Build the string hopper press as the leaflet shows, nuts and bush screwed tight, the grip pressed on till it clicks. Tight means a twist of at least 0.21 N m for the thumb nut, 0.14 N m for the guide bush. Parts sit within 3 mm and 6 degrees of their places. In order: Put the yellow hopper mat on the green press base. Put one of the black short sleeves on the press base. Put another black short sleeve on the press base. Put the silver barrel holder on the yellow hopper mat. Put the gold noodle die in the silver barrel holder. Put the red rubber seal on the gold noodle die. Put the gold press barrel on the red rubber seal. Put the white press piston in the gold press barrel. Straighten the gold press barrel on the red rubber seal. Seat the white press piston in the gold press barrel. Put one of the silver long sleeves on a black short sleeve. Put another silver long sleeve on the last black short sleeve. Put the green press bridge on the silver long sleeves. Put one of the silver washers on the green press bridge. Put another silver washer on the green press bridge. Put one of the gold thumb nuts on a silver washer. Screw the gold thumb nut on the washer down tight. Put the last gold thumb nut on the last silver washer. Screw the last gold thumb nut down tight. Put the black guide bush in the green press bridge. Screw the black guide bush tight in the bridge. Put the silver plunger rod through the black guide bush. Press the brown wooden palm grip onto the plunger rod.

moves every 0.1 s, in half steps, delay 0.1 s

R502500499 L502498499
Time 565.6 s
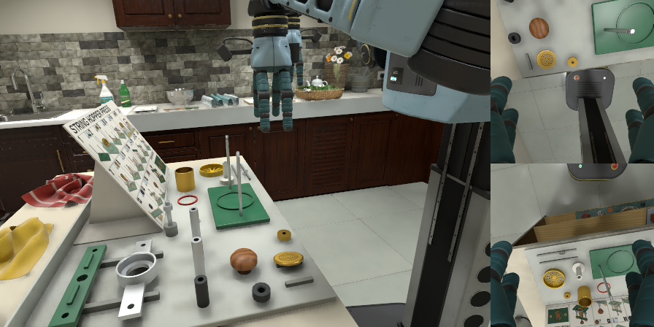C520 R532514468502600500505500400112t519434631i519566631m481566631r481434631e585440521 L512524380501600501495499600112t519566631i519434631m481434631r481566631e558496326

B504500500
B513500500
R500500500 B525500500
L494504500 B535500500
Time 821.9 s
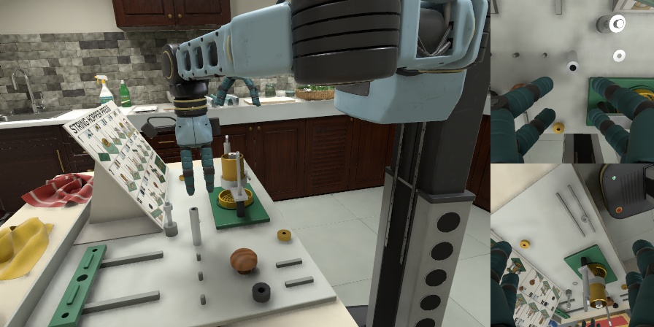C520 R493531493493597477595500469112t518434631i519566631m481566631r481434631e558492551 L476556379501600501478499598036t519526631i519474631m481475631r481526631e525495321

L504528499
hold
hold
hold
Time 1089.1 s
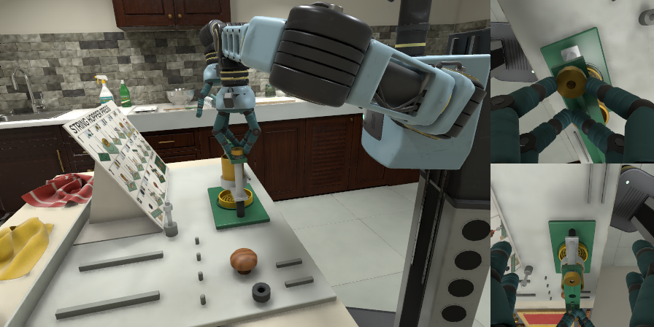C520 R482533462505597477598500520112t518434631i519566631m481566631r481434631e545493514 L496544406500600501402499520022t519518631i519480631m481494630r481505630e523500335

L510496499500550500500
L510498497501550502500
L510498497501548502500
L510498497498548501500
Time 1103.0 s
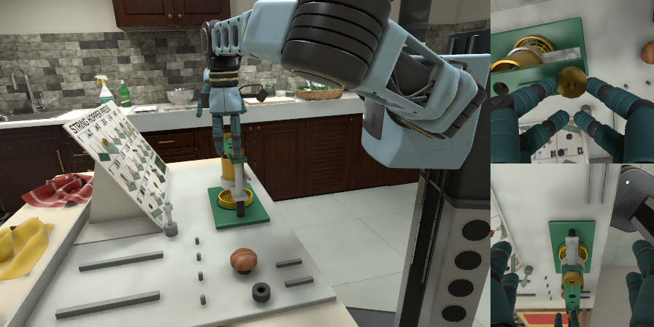C520 R482533462505597477598500520112t518434631i519566631m481566631r481434631e545493514 L490544401499600499504499400023t519519631i519479631m481490627r481509627e526494333

Lr500499500
Lr500499500
Li500518494m500501500
Lr500498500
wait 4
L501498498
hold
hold
L502498501500516500500
L504498505500532500500
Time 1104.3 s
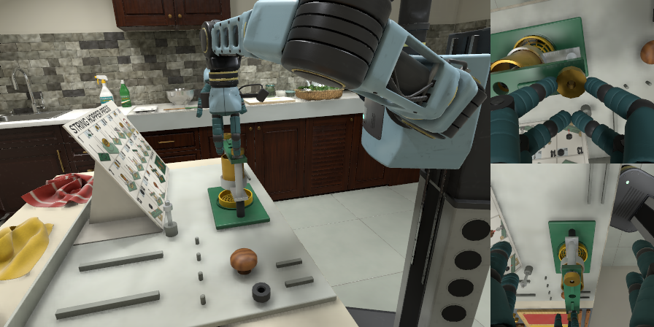C520 R482533463505597477598500520112t518434631i519566631m481566631r481434631e545493514 L490544401499600499502499400023t519518631i519479631m481492627r481507627e526495333

L504498507500544500500
L505498509500548500500
L507498509500550500500
L506498507500550500500
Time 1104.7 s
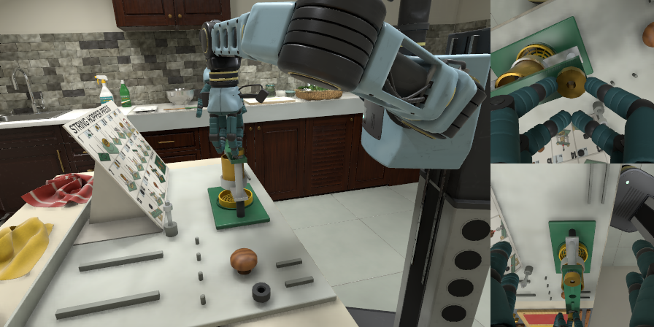C520 R481533462505597477598500520112t518434631i519566631m481566631r481434631e545493514 L491544402499600500479499402023t519518631i519479631m481492627r481507627e526495334

L506498507500550500500
L506498507500550500500
L506498507500550500500
L506498507501548502500
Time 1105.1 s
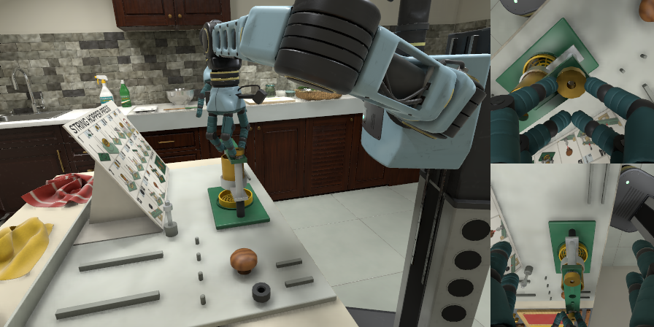C520 R482533463505597477598500520112t518434631i519566631m481566631r481434631e545493514 L491544403499600500448500414023t519518631i519479631m481492627r481507627e525496335

L506498507501548502500
L508498506500550500500
L508498506500550500500
L508498506500550500500e498498507
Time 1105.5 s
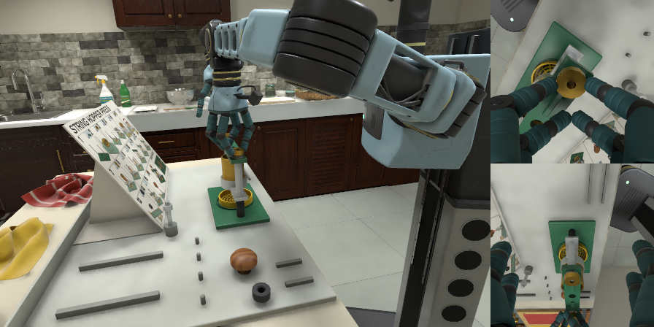C520 R482533463505597477598500520112t518434631i519566631m481566631r481434631e545493514 L492544405499600500426500433023t519518631i519479631m481492627r481507627e524497335

L510498506500550500500
L509498504500550500500
L509498504500548500500
L509498504500548500500
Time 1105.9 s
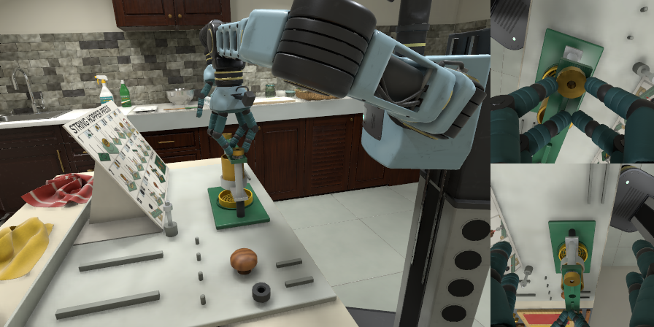C520 R482533463505597477598500520112t518434631i519566631m481566631r481434631e545493514 L493544405499600501411500453023t519518631i519480631m481492627r481507627e524497336

L509498504500548500500
L511498501500550500500
L511498501500550500500
L511498501500550500500
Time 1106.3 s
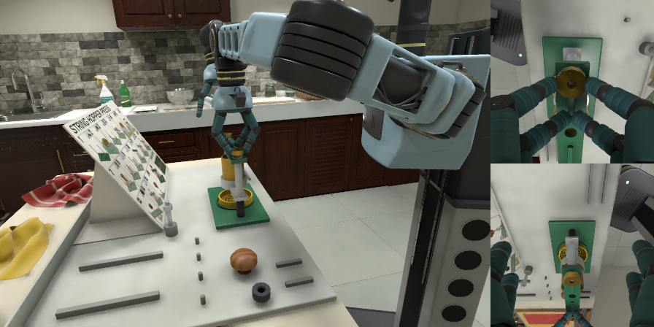C520 R482533462505597477598500520112t518434631i519566631m481566631r481434631e545493514 L494544406499600501402500480023t519518631i519480631m481492627r481507627e524498336

L511498501498550501500
L510498499499550502500
L510498499501550502500
L510500499500548500500
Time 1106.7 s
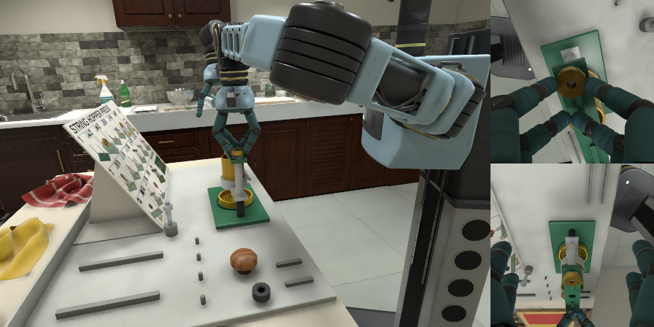C520 R482533463505597477598500520112t518434631i519566631m481566631r481434631e545493514 L496544406499600501401499513023t519518631i519480631m481492627r481507627e523499335

L510500499500548500500
L510498499500548500500
L510498499500550500500
L510498497500550500500e501500498
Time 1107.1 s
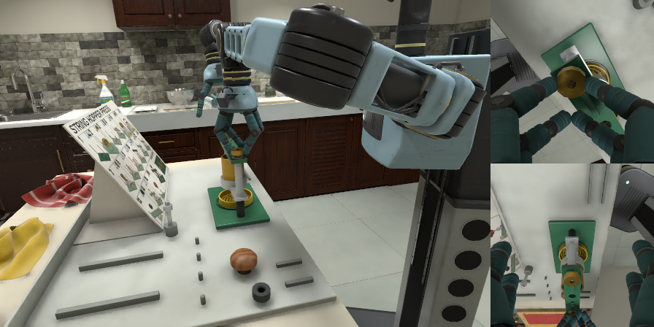C520 R482533462505597477598500520112t518434631i519566631m481566631r481434631e545493514 L497544405499600501407499537023t519518631i519480631m481492627r481507627e523500335

L510498497500550500500
L510498497500550500500
L509498495500550500500
L509498495500550500500
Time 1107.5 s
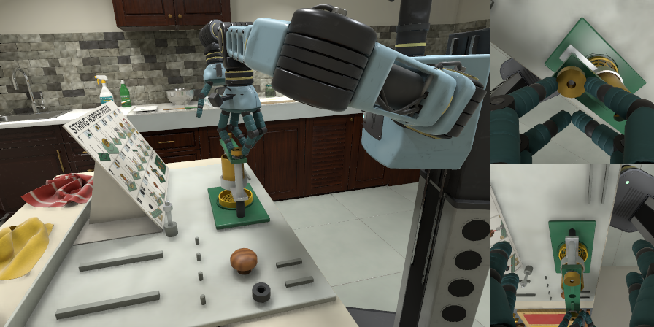C520 R482533462505597477598500520112t518434631i519566631m481566631r481434631e545493514 L498544405500600501422499563023t519518631i519480631m481492627r481507627e524500334

L509498495500548500500
L507498496500548500500
L507498494500548500500
L507498494500550500500
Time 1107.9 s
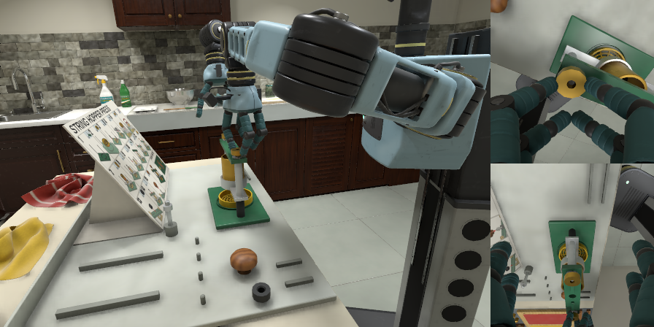C520 R482533462505597477598500520112t518434631i519566631m481566631r481434631e545493514 L499544403501600501446499584023t519518631i519480631m481492627r481507627e524502333

L506498492501550502500
L506498492501548502500
L505498495498534501500
hold
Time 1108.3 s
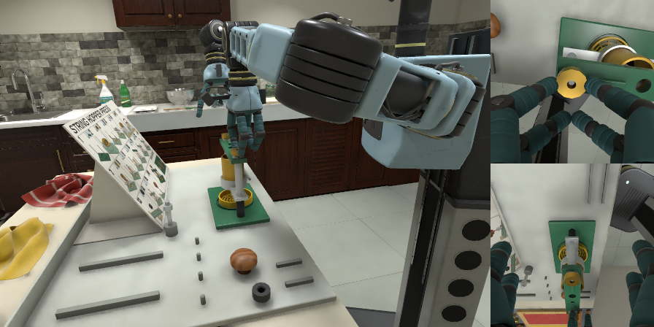C520 R482533462505597477598500520112t518434631i519566631m481566631r481434631e545493514 L499544402500600502469499595023t519518631i519480631m481492627r481507627e524503331

hold
hold
hold
L503500497501516502500
L505500495501532502500e505498495
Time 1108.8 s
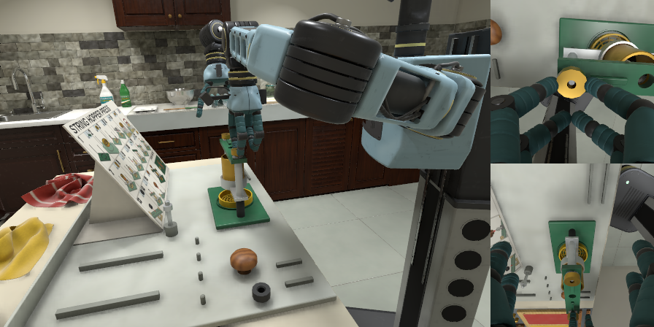C520 R482533462505597477598500520112t518434631i519566631m481566631r481434631e545493514 L500544402501600501473500596022t519518631i519480631m481492627r481507627e524503332

L504498491500544500500
L504498491500548500500
L502498491500550500500
L502496491500550500500
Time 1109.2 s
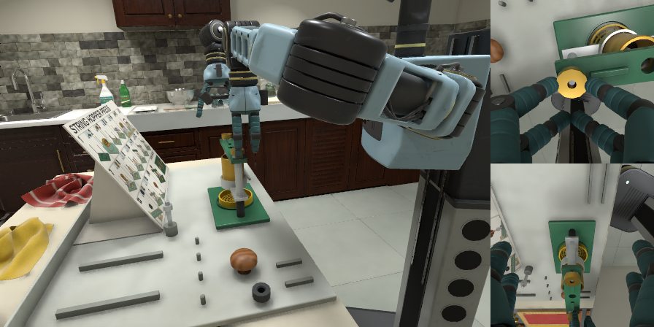C520 R482533463505597477598500520112t518434631i519566631m481566631r481434631e545493514 L500544401501600501498499600022t519519631i519480631m481492627r481507627e525503330

L502498491500550500500
L502498491500548500500
L500498492500548500500
L500498494500548500500
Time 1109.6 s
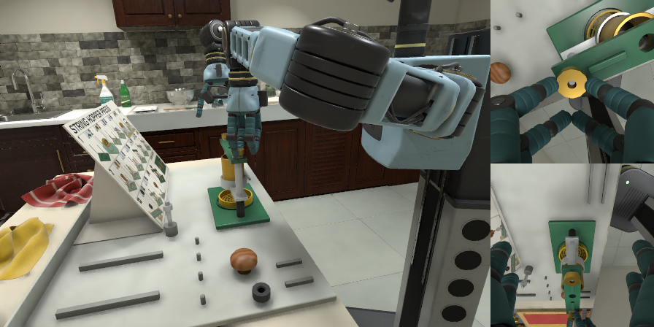C520 R482533462505597477598500520112t518434631i519566631m481566631r481434631e545493514 L499544399501600501526499596022t519519631i519480631m481492627r481507627e525505329

L498498494500550500500
L498498494500550500500
L498498494500550500500
L498498494501548502500
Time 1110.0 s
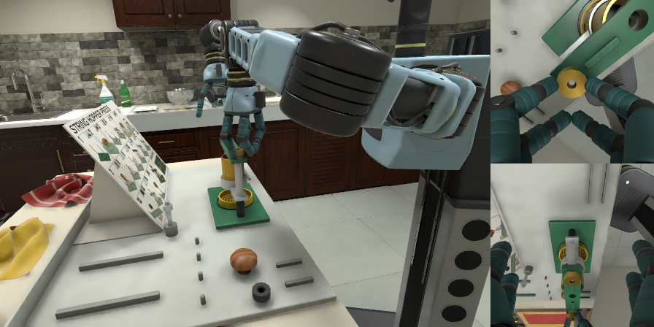C520 R482533462505597477598500520112t518434631i519566631m481566631r481434631e545493514 L499544398502600500556499583022t519519631i519480631m481492627r481507627e525506329

L498498494501550502500e503500497
L498498494501550502500
L496498495500550500500
L497498497500548500500
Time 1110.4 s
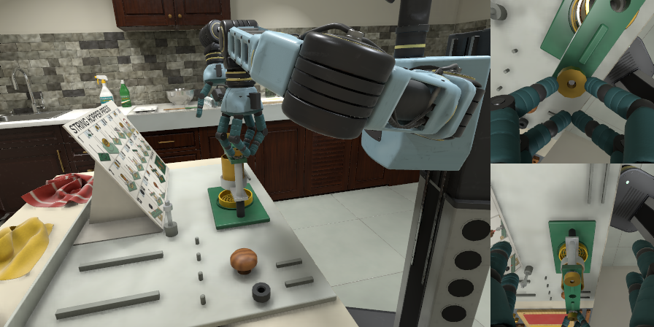C520 R482533462505597477598500520112t518434631i519566631m481566631r481434631e545494513 L498544397501600500575499566022t519519631i519480631m481492627r481507627e526506328

L497498497500548500500
L496498495500548500500
L495498497500550500500
L495498497500550500500
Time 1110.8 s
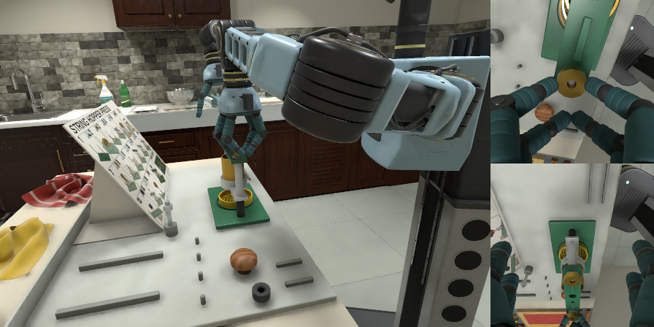C520 R482533462505597477598500520112t518434631i519566631m481566631r481434631e545494513 L497544397501600500591499542022t519519631i519480631m481492627r481507627e526507328

L495498497500550500500
L495498497500550500500
L496498499500550500500
L496498499501548502500e497498503
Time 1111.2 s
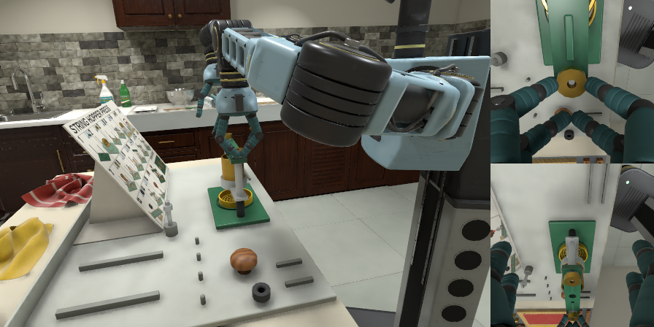C520 R482533462505597477598500520112t518434631i519566631m481566631r481434631e545494513 L495544396501600500599499514022t519519631i519480631m481492627r481507627e526508328

L496498501501548502500
L494498502501550502500
L494498502500550500500
L494498502500550500500
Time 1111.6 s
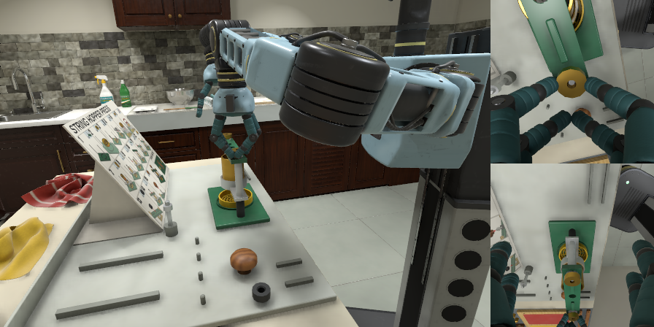C520 R482533462505597477598500520112t518434631i519566631m481566631r481434631e545493514 L494544396501600500599499485022t519519631i519480631m481492627r481507627e525508328

L497496503500550500500
L497496503500548500500
L495496504500548500500
L495496505501548502500
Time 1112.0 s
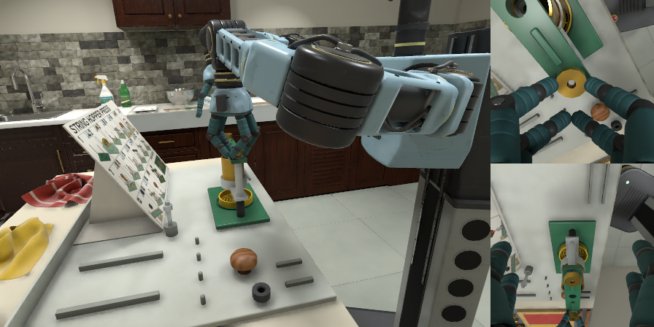C520 R481533462505597477598500520112t518434631i519566631m481566631r481434631e545493514 L493544397501600499590499457022t519518631i519480631m481492627r481507627e524509329

L497498505501550502500
L497498505500550500500
L497498505500550500500
L498496507500546500500
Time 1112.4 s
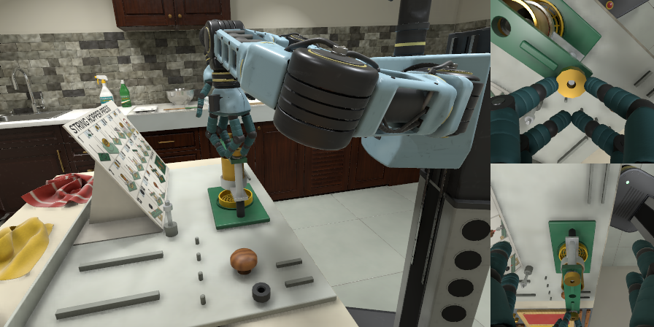C520 R482533462505597477598500520112t518434631i519566631m481566631r481434631e545493514 L492544398500600499574499433022t519518631i519480631m481492627r481507627e524510330

L499496504500534500500i501518493
Le499494504
hold
hold
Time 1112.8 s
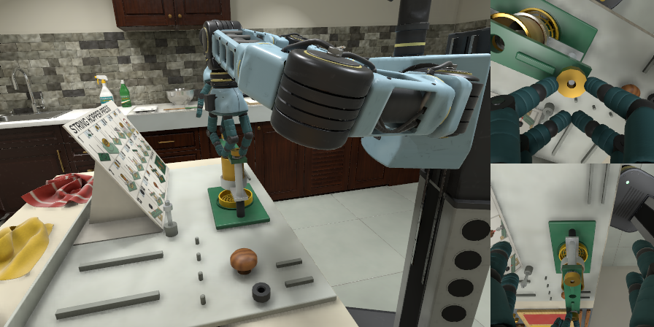C520 R482533462505597477598500520112t518434631i519566631m481566631r481434631e545493514 L491544398500600499561499421022t519518631i519480631m481492627r481507627e523509331

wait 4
L504496501
hold
hold
Lt500495499i501509497
Lt501500500i500499500
Lt500502500i500498500m500498500r500502500
Lt500504500i500496500m500495501r500505501
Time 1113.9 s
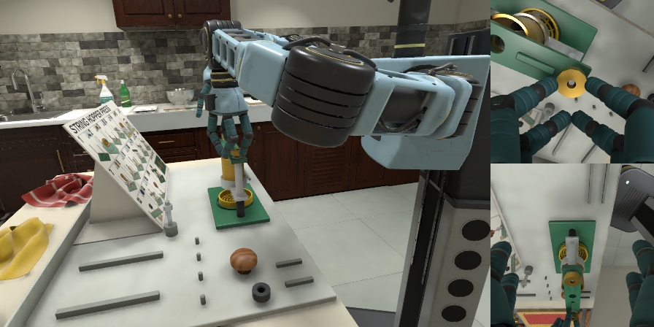C520 R481533462505597477598500520112t518434631i519566631m481566631r481434631e545493514 L491544398500600499561499421024t519519631i519479631m481492627r481507627e523509331

Lt499510499i500491499m500486502r500515502
L502498499t500511500i500489499m500483503r500519503
Lt500508500i500494500m500484503r500517503
Lt500503500m500489502r500512502
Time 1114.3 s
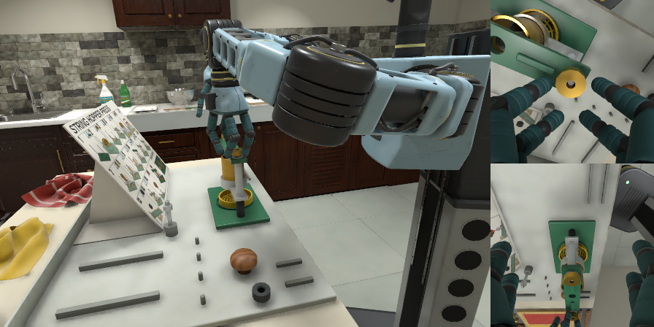C520 R482533462505597477598500520112t518434631i519566631m481566631r481434631e545493513 L491544398500600499561499421044t519529631i519469631m481478629r481521629e523509331

hold
Lm500496501
L504498501501492502500r500502500
L506496498501476502500
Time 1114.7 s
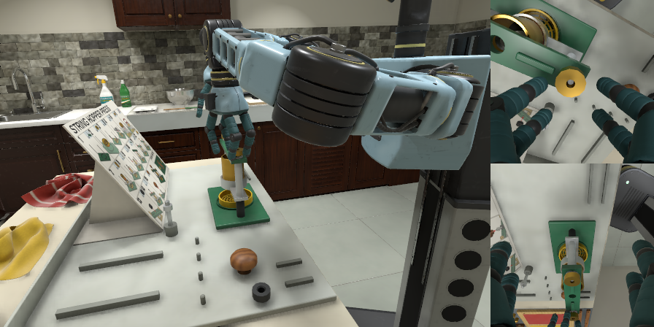C520 R482533462505597477598500520112t518434631i519566631m481566631r481434631e545493513 L491544398500600499561499421046t519531631i519469631m481470631r481530631e523509331

L509494495500452500500
L510492493500430500500
L512494492500412500500
L515496494500404500500
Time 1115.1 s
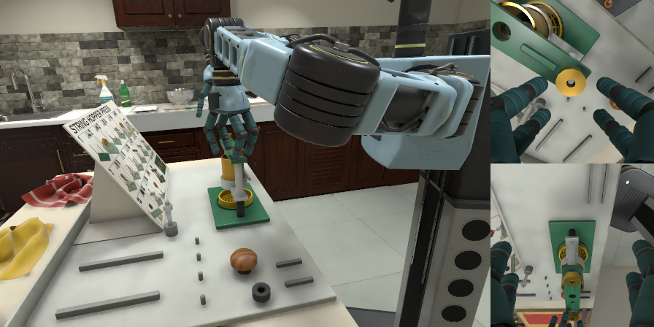C520 R482533462505597477598500520112t518434631i519566631m481566631r481434631e545493513 L492543398500600499577500437046t519531631i519469631m481469631r481531631e524509330

L517498495500402500500
L520498496499402498500e506490492
L520498498500402500500
L521498502500400500500
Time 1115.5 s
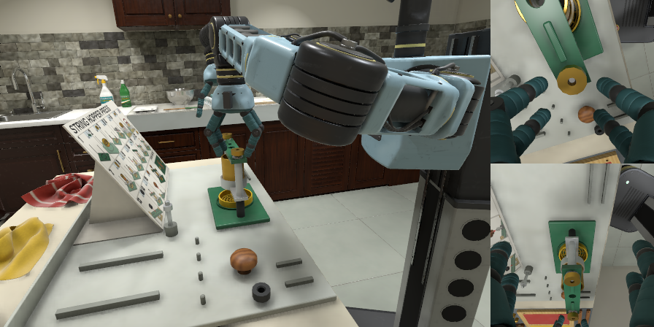C520 R482533462505597477598500520112t518434631i519566631m481566631r481434631e545493514 L494543396500600499599500488046t519531631i519469631m481469631r481531631e525508329

L520498505500400500500
L517498508500400500500
L515500510500402500500
L516500512500402500500e500488506
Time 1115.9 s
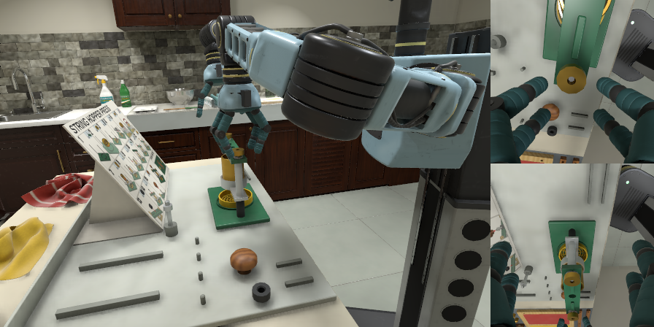C520 R482533462505597477598500520112t518434631i519566631m481566631r481434631e545493514 L497543397501600500586500551046t519531631i519469631m481469631r481531631e526506328

L515498515500402500500
L513498515500400500500
L509498518502400499500
L507500517502400499500
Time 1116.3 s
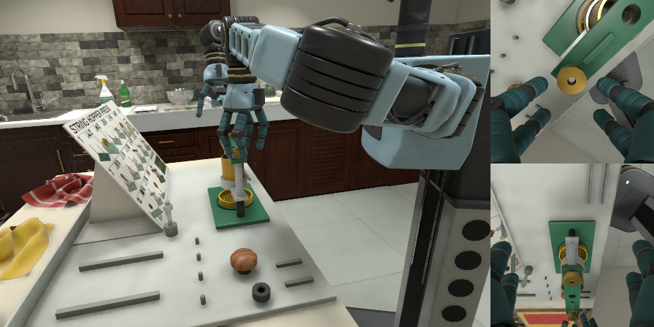C520 R482533462505597477598500520112t518434631i519566631m481566631r481434631e545493514 L499543398501600500550500586046t519531631i519469631m481469631r481531631e526505329

L503498518500402500500e495486512
L500498516500402500500
L499498517500402500500
L499498517500400500500
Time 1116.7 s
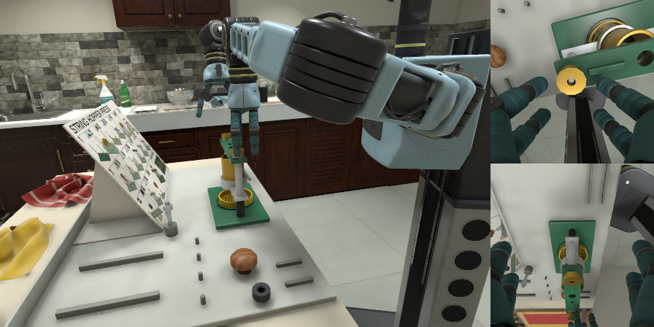C520 R482533462505597477598500520112t518434631i519566631m481566631r481434631e545493514 L500543401501600501495499600046t519531631i519469631m481469631r481531631e525503331

L496498516500400500500
L494498514500402500500
L491498511500402500500e497484513
L488500510500402500500
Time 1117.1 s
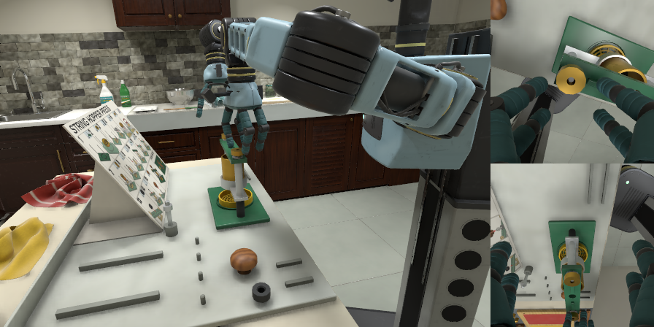C520 R482533462505597477598500520112t518434631i519566631m481566631r481434631e545493514 L499543404500600501440499580046t519531631i519469631m481469631r481531631e524501333

L488500508500400500500
L487498506500400500500
L487498504500402500500
L486498502501402502500
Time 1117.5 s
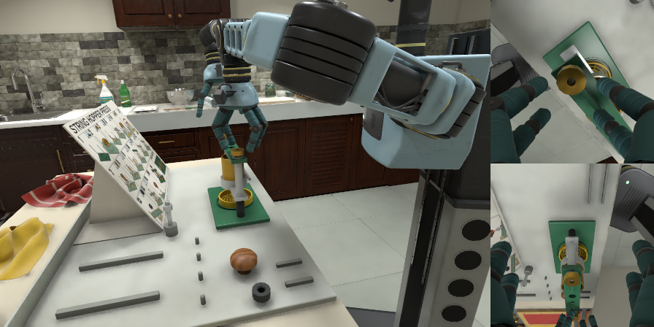C520 R482533462505597477598500520112t518434631i519566631m481566631r481434631e545493514 L497543405500600501406500534046t519531631i519469631m481469631r481531631e524499335

L487500499501402502500
L487498497500400500500e502486506
L486498494500400500500
L488498493500402500500
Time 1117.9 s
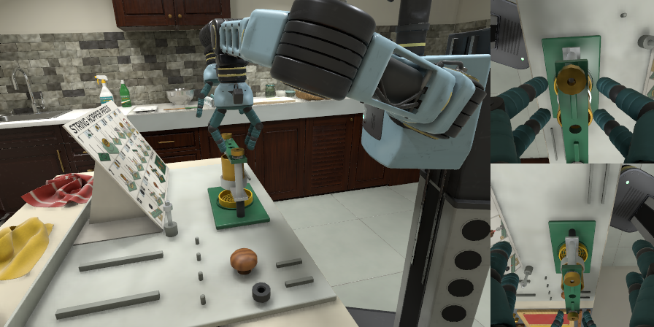C520 R482533462505597477598500520112t518434631i519566631m481566631r481434631e545493514 L494543405499600501405499470046t519531631i519469631m481469631r481531631e524496336

L489500491500402500500
L490500488500402500500
L492500486500400500500
L494500485500400500500
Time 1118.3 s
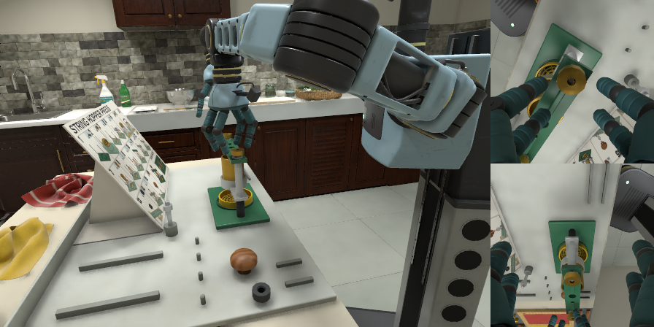C520 R482533462505597477598500520112t518434631i519566631m481566631r481434631e545493514 L492543404499600500436500423046t519531631i519469631m481469631r481531631e525495335

L496502487500406500500e509490495
L498504486500416500500
L501504487500432500500
L502504491500448500500
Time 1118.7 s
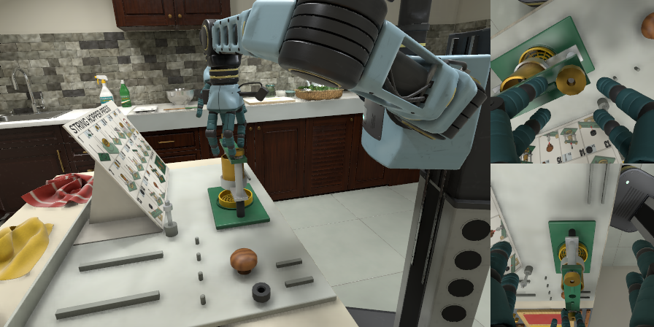C520 R482533462505597477598500520112t518434631i519566631m481566631r481434631e545493514 L490543402499600500480500402046t519531631i519469631m481469631r481531631e526494334

L502502493500466500500
hold
hold
hold
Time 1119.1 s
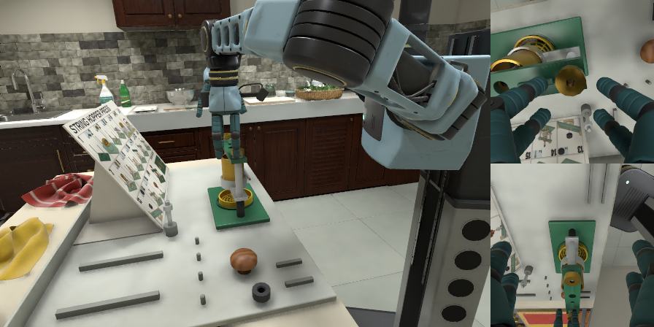C520 R482533462505597477598500520112t518434631i519566631m481566631r481434631e545493513 L490544401499600500504500400046t519531631i519469631m481469631r481531631e527494333

hold
hold
L502500501
L502502501
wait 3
